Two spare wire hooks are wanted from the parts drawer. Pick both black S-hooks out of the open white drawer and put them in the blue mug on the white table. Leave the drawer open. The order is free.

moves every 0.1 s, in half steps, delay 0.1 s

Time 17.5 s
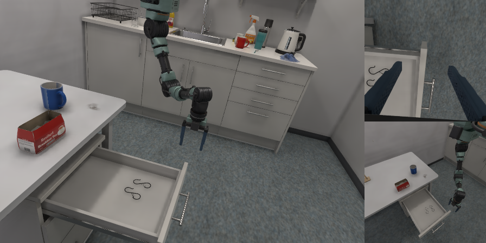C529 R535648460502600498598498478080e506609526

R500520500e500524498
R502514500e500514500
hold
hold
R487506494500492500493
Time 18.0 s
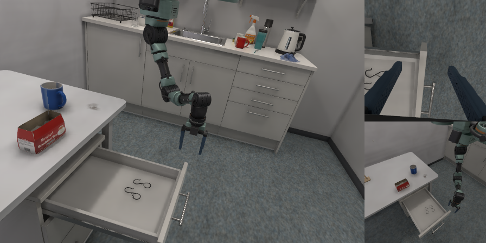C529 R535651460502600498598498478080e506613525

R470514485498484500481
R453520477498476500500
R442526471498468502489
R435528466496464501500
R433530466496464499490
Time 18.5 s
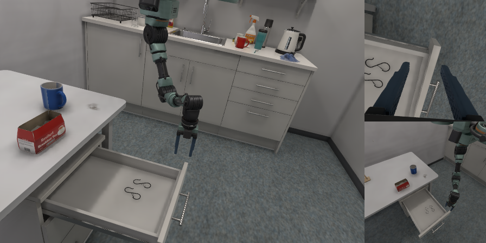C529 R524656455502600497600498500050e499615524

R433530466496464499500
R433530464496462499491
R433530464496462499500
R433530466496462499494
R435530466496462499500
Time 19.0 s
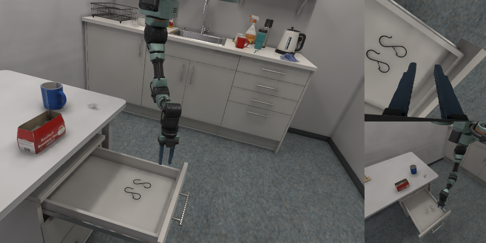C529 R507663446504600495595498531031e493616522

R435528466496462499496
R433528466496462499500
R433530464496462499500
R433530464496462499500
R435528466498464498500
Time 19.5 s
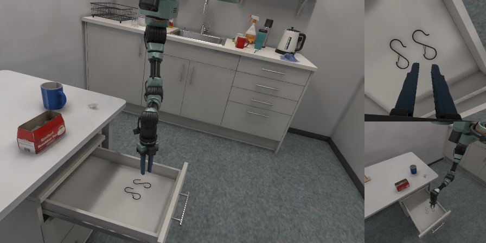C529 R489671436507600494578498563021e486614516

R439526469498466498500
R446522472496470499503
R463516481496478499500
R478510488498486500495
R489504494
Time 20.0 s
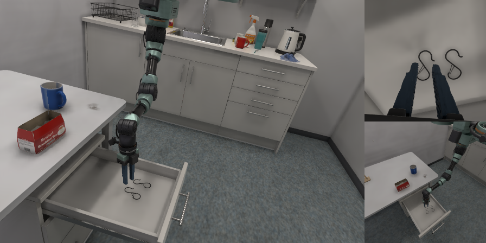C529 R474678428511599495555498583022e478608507

hold
hold
hold
hold
hold
R501520494
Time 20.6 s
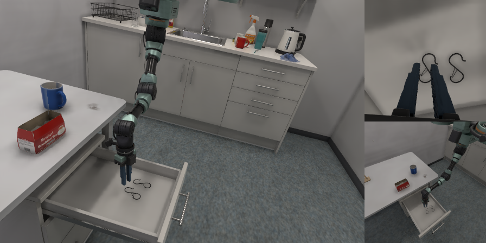C529 R473678428511599495554498584018e478608507

R502540490
R502544490
R501538494
R502532498
R502524498
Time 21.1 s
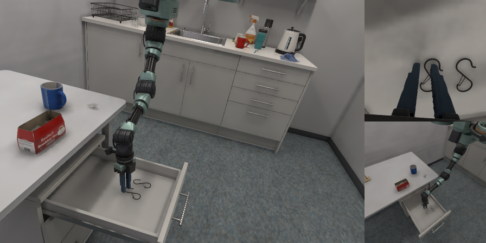C529 R474689426511599495554498584018e476603502

R500514498
R498508498
R500508500
hold
R500508502500500500482
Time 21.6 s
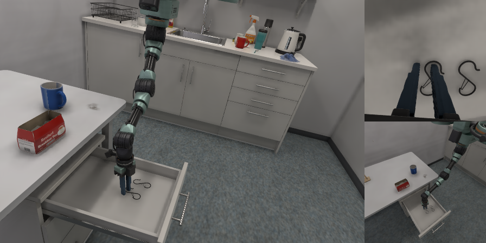C529 R474690426511599495554498584018e476602501

hold
R500508502
hold
hold
hold
R502484500
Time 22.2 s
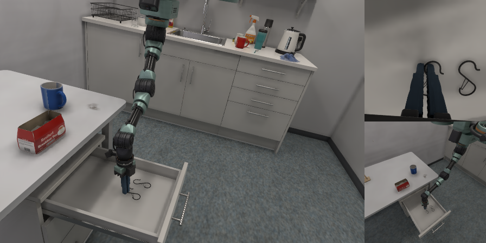C529 R474690426511599495554498584005e476602501

R502458498
R502432498
R502422500
R502432500
R502450502
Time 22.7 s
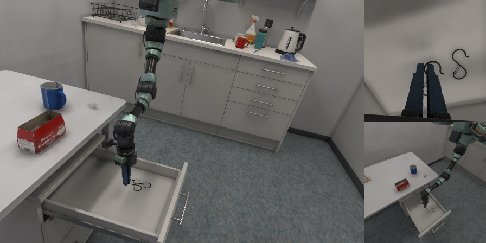C529 R474675425511599494554499584005e478606505

R500472500
R500490500
hold
hold
R493480503503498507500
R484456507505494515500e511494494
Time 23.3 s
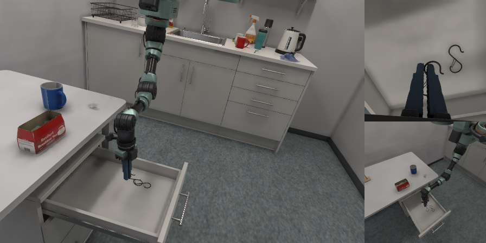C529 R474670426510599496554498584005e478606505

R474430512508490522500
R462414518511490528500
R453402522511488532500
R451402524511488530500
R456418519508490526500e504490489
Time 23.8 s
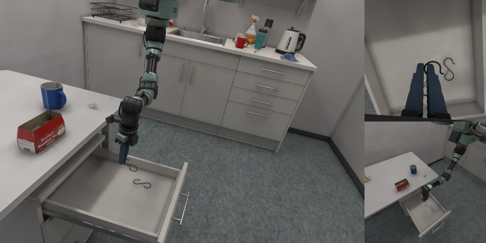C529 R466651429489599502547503588004e480604504

R461436513506490521500e534488492
R465446514505492519500e552486493
R460442519507492519500e550484495
R447428525506490523500e541486495
R436416529505488527500e531488495
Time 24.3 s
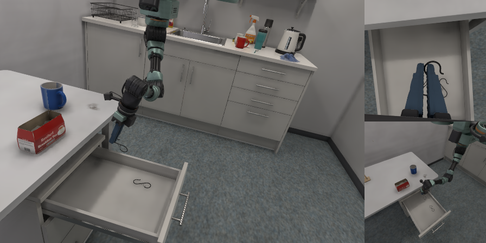C529 R455632434469595506538506592005e488601501

R429414532505488527500e523488496
R425418531506488525500e521486496
R423422535506490523500e519486495
R418426536504490523500e518486493
R414430536502490521500e518482493
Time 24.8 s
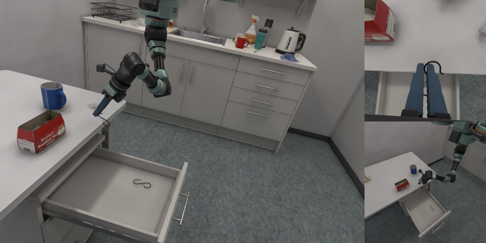C529 R435608444447584505525509596005e495597500

R412434537502492521500e516478489
R412438539503492519500e498484487
R411442541501492516500e478494486
R409444543501494514500e466494486
R413450542502494513500
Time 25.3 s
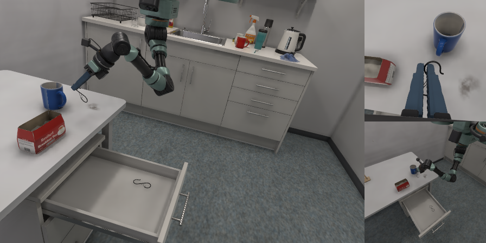C529 R411591456434575502515511598005e493593496

R418456536500496510500
R434466531501496508500
R456478521501498506500
R476488512499498504500
hold
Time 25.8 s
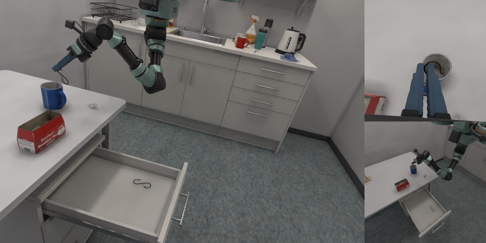C529 R394582464429570501511510599005e486591494

hold
hold
R500500500
R498500502
R482500507
R465504516
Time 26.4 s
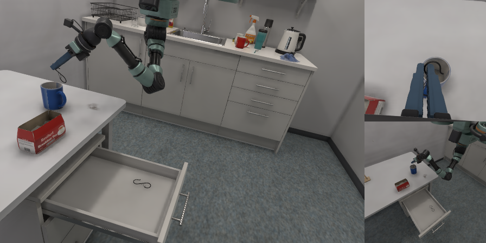C529 R392581465428569500510511599005e484591493

R456520521
R456536521e484516509
R471550513e495526517
R489560504e504536525
R498560502
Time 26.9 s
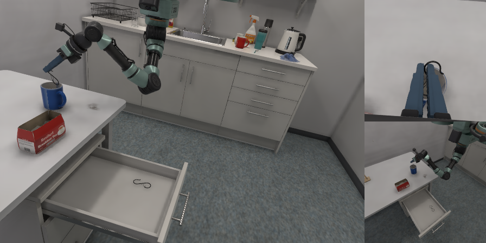C529 R383590469428569500511511599005e481597497

R500556502
R500550500
R500540498
R500532500
R500524500
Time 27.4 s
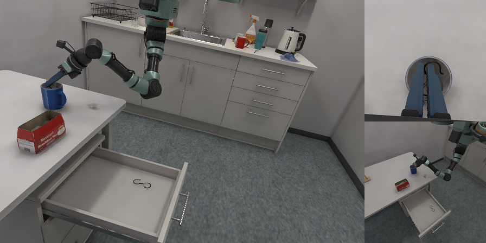C529 R383604469428569500511511599005e482604503

R500516500
R500510500500500500514
R500504500500500500507
hold
hold
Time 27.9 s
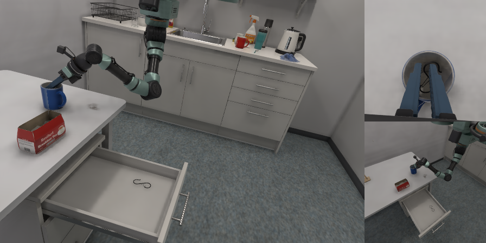C529 R382607469428569500511511599012e482605505

hold
hold
R500478500
R502456500
R506436499e500462465
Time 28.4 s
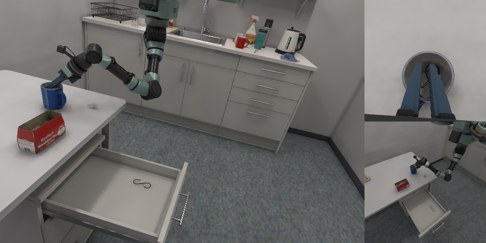C529 R383604469428569500511511599011e481603502

R515430495500500498504e505454460
R544446483499502494500
R575474477500502488500
R595500470499502486500
R601520469499502484500
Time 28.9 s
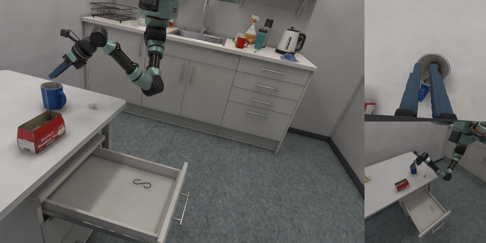C529 R392591466432573500512511599016e485595496

R601530469499502482500e549496511
R601536471499502482500e549496511
R601540471499502482500e555490512
R597546470500502480500e565480512
R597550470500502480500e569472512
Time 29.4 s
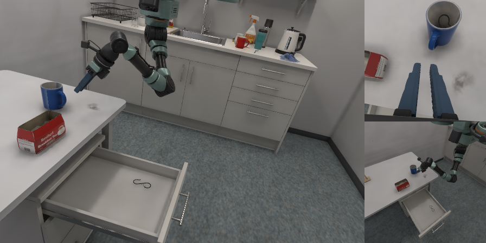C529 R422600457445584500515510598015e503593500

R594556474500502480504e560476517
R590560471500502480500e544488518
R586564473500502478500e527498517
R581570476500502478500e521504518
R577574477500502478500e517506517
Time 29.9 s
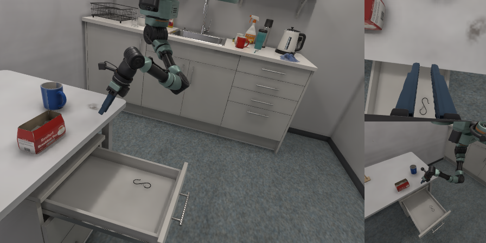C529 R445615450461592501519507598019e513591504

R575580479498500477500e513506517
R571584480498500477500e512508514
R564588481500500478503e504510511
R560590482500500478500e499512508
R553594485498502477496e495512507
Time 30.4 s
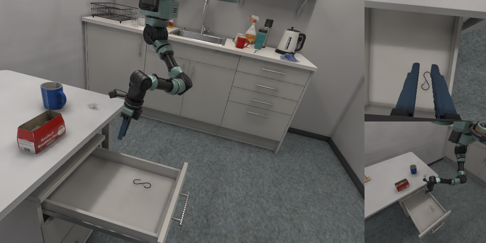C529 R466640443483598501521503598023e516593508

R547598486498500477500e491514505
R543598487498500477500e484514501
R538598491498500477500e480514498
R532592491500500480500
R528582493499500484500
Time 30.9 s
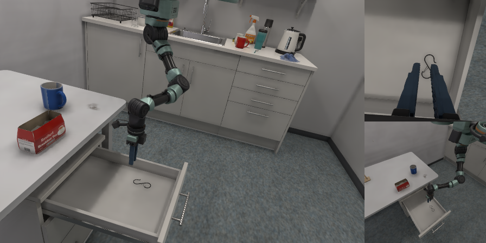C529 R477664440502600500522500598018e513596509

R519558495498500487500
R511536498
R504516499498500498500
hold
R500500500
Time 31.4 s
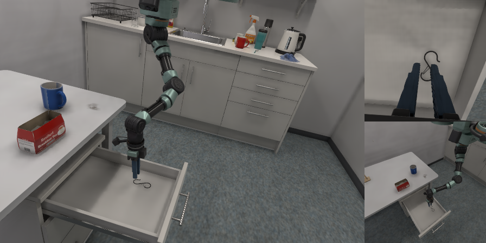C529 R482678439511599499522498598018e508599508

hold
R500502500
R500520500500500498500
R500538500
R500544500502498500500
R500540498
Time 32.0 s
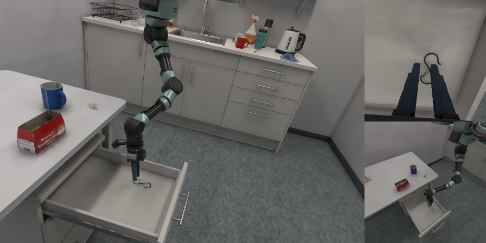C529 R482684439512599499522498598018e505600507

R500532498500500500500
R500524500e493500495
R500514500
R500508500
R500506500
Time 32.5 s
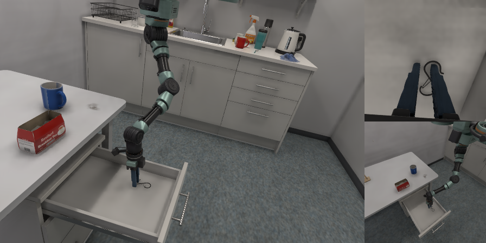C529 R482690439512599500521498598017e502601506

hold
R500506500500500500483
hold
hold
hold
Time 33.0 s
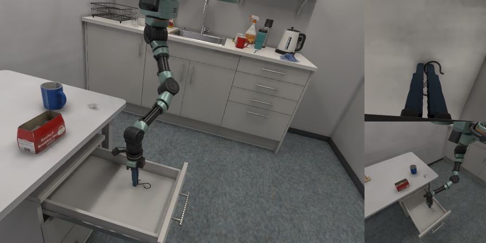C529 R482690438512599499521498598005e502601506

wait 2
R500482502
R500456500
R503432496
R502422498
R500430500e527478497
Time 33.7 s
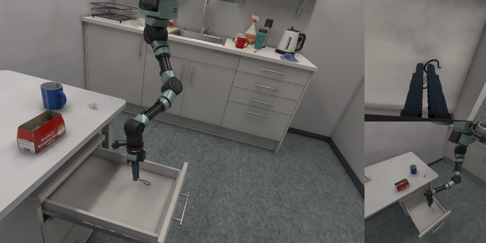C529 R482677438512599499521498598006e508599507

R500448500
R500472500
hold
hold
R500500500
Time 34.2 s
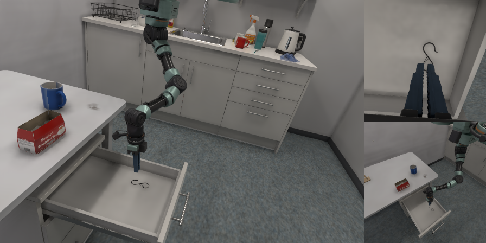C529 R482670438512599500521498598005e510596506

R498504500500500500515
R498522500500498500518
R496542497500494500500
R492554497500492500500
R491558494498492500500
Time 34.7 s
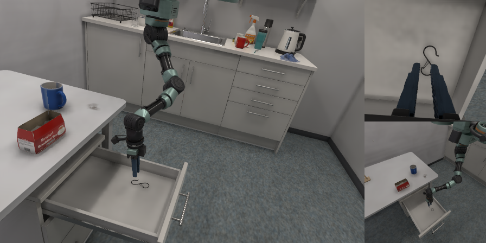C529 R481676438512599500518498598018e508597506

R492556497498494500500
R496548497498496500500
R498536500
R498526500
R498516500
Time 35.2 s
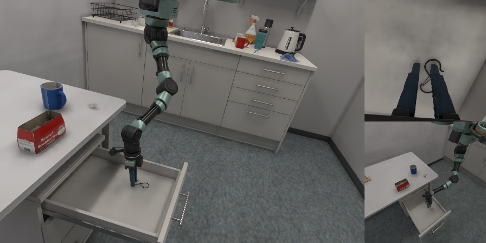C529 R480689437512599500514498599018e501600505

R500510500
R500506500500500500482
hold
hold
hold
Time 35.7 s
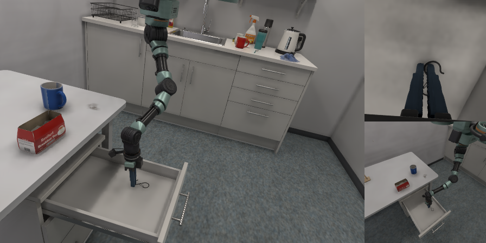C529 R480690437512599500514498599005e499601505

hold
hold
R500484498e514492499
R498458498
R500432498
R500422500
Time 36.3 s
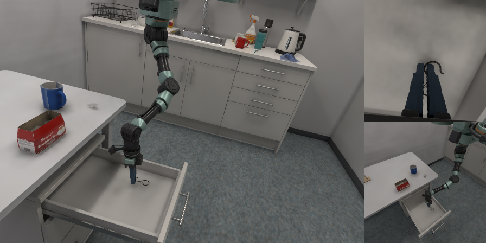C529 R480682437512599499514499599005e504599505

R502430500
R500448502
R500472500
R500492500
hold
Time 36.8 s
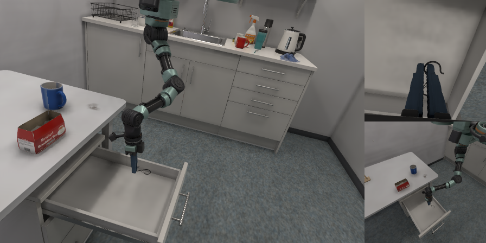C529 R480670437512599500514498599005e508597505

hold
R491482503499502504500e508492499
R481460505499504506500e514488500
R470434507500506510500e516488501
R462416509500506514500e518486499
R457408513500508514500e517482497
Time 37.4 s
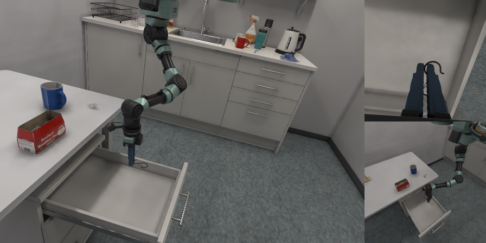C529 R475659438506600499518500598005e510595506

R453406514501510516500e512482492
R449406515501510518500e506482489
R445406515501510518500e502480486
R442406516501512518500e499474482
R440408516500512520500e506462479
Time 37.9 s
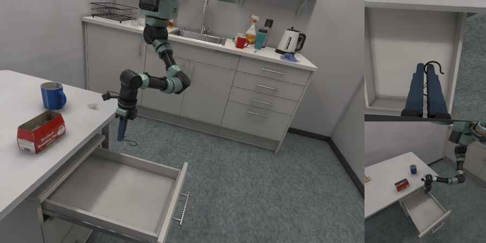C529 R459631443488599499527505596005e513588502

R436410517502512523500e506458477
R431412520504512525500e504454476
R429414522504514525500e496460477
R427416524503514527500e485474479
R422418525505514529500
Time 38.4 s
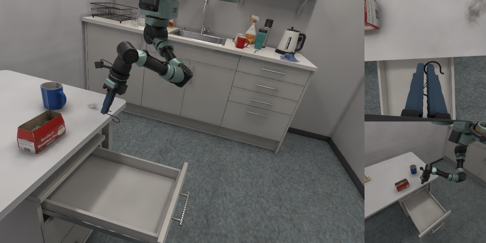C529 R441607449467594504537510592005e513578496

R418422526507514530500
R416428528509516532500
R414432529511516532500
R414442529512514533500e462502483
R414450529512514533500e462506487
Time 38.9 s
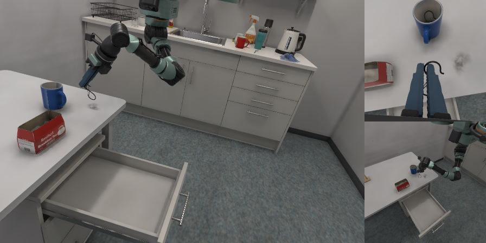C529 R420589456445582517546514588005e505577492

R420460528513514531500e461510489
R430470526514512527500
R450480518511508518500
R470488511506504511500
R485494505
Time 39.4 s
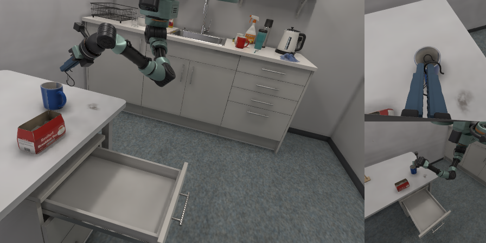C529 R402580462431565532552515584005e495578489

hold
hold
hold
R476500510
R447500521
R430504530
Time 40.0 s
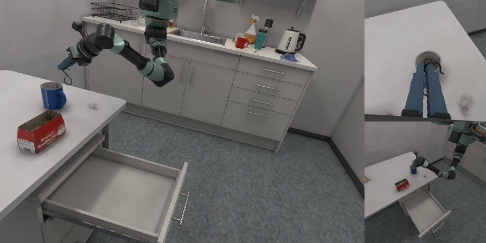C529 R397580464430563532552515584005e491579488

R428512530
R443534524
R463554516500500502500
R481566507e499532516
R493568503
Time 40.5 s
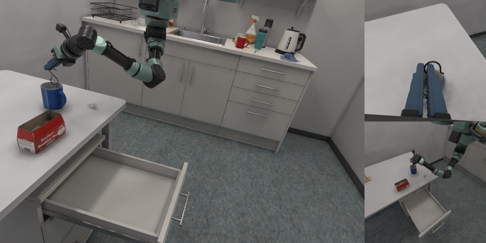C529 R382589471429563532552515584005e484584489

R500558500
R502546500
R502536498
R500528498
R500520498
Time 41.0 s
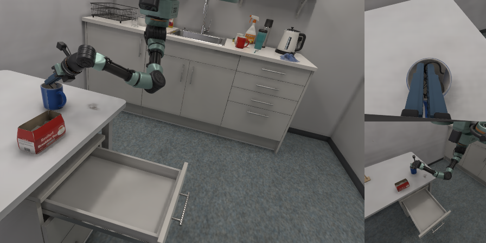C529 R382601471429563532552516584005e485590493

R500510498500500498515
R500504500500500500507
hold
hold
hold
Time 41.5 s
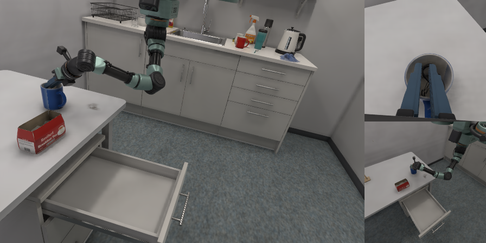C529 R382604471429563532552516584012e485591494

hold
R500480500
R500458500
R502440500
R502428502500500500540e498458475
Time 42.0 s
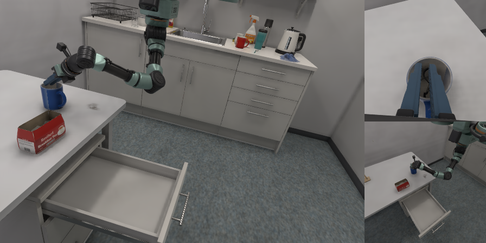C529 R382598471429563532552515584012e485588491

R500418502500502500540
R500416500500500500540
R500422500500500500540
R500432500500500500537
R498454498
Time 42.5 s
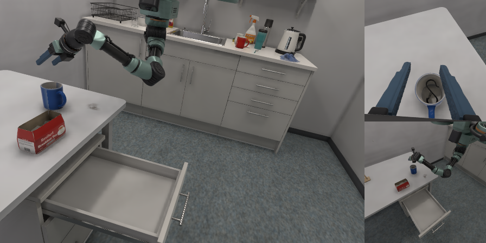C529 R382578471430563532552516584057e483577486

R500476498
R500490500
hold
hold
hold
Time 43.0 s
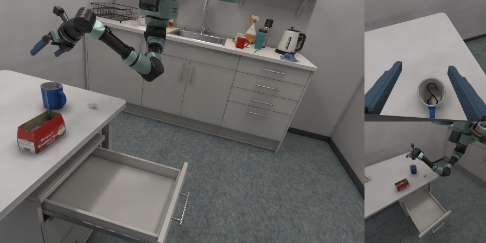C529 R382572471430563532552515584080e482573485

hold
hold
hold
hold
hold
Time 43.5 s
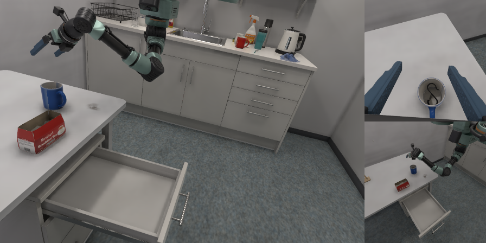C529 R382572471430563532552515584080e482573485

hold
hold
hold
hold
hold
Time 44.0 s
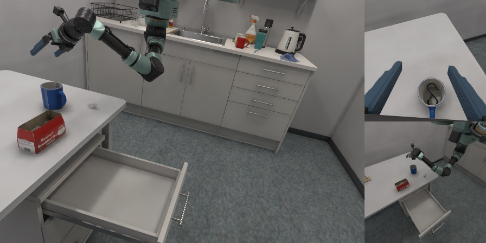C529 R382572471430563532552515584080e482573485

done
